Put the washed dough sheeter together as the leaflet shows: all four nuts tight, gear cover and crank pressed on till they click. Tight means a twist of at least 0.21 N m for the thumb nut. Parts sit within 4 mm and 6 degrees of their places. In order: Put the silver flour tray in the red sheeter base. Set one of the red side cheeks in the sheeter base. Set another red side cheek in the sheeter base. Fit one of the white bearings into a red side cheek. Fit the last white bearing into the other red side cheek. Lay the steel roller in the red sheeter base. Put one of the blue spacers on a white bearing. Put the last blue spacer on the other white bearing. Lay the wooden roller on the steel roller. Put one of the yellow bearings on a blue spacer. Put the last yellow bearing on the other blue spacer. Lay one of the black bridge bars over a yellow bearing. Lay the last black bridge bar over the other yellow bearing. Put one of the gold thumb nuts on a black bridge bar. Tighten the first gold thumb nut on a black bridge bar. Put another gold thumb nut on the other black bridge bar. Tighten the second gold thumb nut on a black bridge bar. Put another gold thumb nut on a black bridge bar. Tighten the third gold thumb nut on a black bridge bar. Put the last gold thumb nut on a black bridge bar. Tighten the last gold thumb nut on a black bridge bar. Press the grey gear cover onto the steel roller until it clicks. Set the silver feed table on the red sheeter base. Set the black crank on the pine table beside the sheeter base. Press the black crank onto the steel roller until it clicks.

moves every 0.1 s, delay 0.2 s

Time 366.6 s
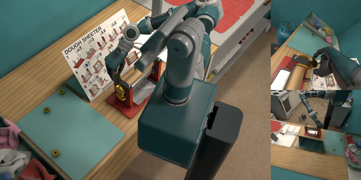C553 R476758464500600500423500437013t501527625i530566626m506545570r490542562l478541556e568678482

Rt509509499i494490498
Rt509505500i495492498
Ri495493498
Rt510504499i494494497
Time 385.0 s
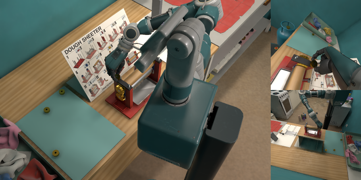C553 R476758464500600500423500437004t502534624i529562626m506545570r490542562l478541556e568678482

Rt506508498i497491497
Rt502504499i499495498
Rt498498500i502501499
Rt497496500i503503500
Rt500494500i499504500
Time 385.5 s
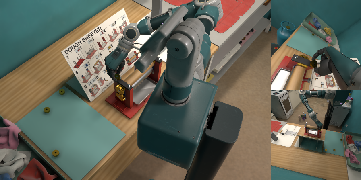C553 R476758464500600500423500437006t503533624i527563625m506545570r490542562l478541556e568678482

Rt506493500i494505500
Rt511494500i489505500
Rt512496500i489503500
Rt499501500i501500500
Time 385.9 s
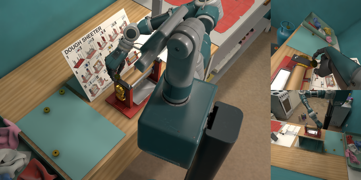C553 R476758464500600500423500437014t503527624i527567625m506545570r490542562l478541556e568678482

Rt502499500i497500500m500499504r500500502l500500501
Rt503499500l501499503
Rt505503500i494503500m500499504r500499503l501498503
Rt503505500i498498500
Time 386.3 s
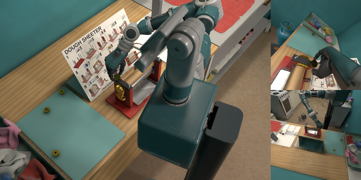C553 R476758464500600500423500437018t510525624i520570625m506545571r490542563l478541557e568678482

Rt501504500i499497500
Rt501499500i500496500
Ri500496500
R500500498t500499500i500496500
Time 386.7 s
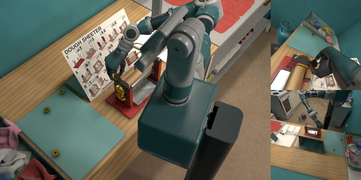C553 R476758464500600500423500437016t515526624i515570625m507544574r490541566l479539560e568678482

Rt500504499i500497499m500500499
Rt500505499i500497499m500500497r500500497l500500498
Rl500500497
Rm500500497r500500497
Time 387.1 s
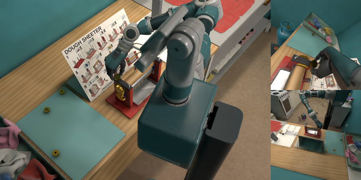C553 R476758464500600500423500437015t515525624i515567625m507544574r490541566l479539560e568678482

Rm500500497r500500497l500501498
Rm500500497
hold
hold
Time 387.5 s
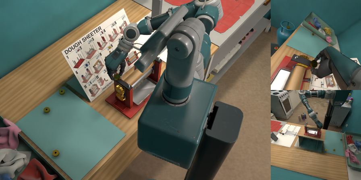C553 R476758464500600500423500437014t515526624i515567625m507544570r490541562l479539556e568678482

Rt501504499i501496499r500501499l500501499
hold
Rt500505499m500500499
Rl500500499
Rm500500499r500500499
Ri500495499m500500499
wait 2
Rt501506499i501495499m500500499l501500499
Rr500501499
hold
Rm500500499
Rt500506499i501494499
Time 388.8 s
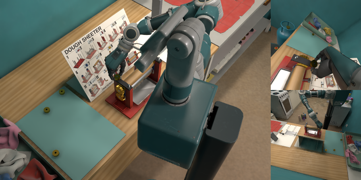C553 R476758464500600500423500437014t515527624i515567625m507544566r490542559l479540553e568678482

Rm500500501r500500501l500500501
Rt500497500i500503500m500500503r500500502l500500502
Rt499495500i501505500m500500504r500499503
Rt494497500i506504500l500499502
Rt487501500i512499500m500500502r500500502
Rt484506500i515494500m500500502r500500502l501500502
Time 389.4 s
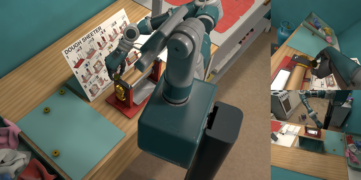C553 R476758464500600500423500437019t514524624i516570625m507544569r490542561l479540555e568678482

Rt488509500i511492500
Rt496509499i504492499m500500502
Rt504510499i497490498r500500501l500500501
Rt508510499i494490498
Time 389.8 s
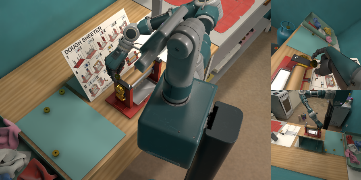C553 R476758464500600500423500437009t497530624i532564625m507544571r490542563l479540557e568678482

Rt508505500
Rt508504500i495493498m500500501r500500501
Rt509504500i495494498l500500501
Rt510504499i493494497
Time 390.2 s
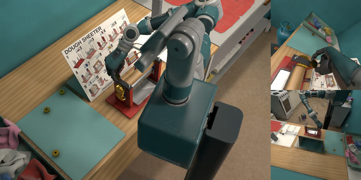C553 R476758464500600500423500437003t501534624i530561625m507544572r490542564l479540558e568678482

Rt511504498i492494497
Rt512505498i492494497
Rt512506498i493492497
Rt511507498i494491498
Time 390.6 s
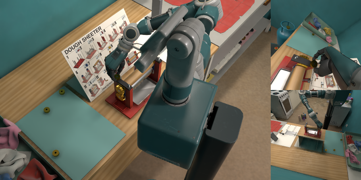C553 R476758464500600500423500437009t506531624i524565625m507544573r490542565l479540559e568678482

Rt509508498
Rt505498500i498501500
Rt503495500i499504500
Rt502494500i499505500
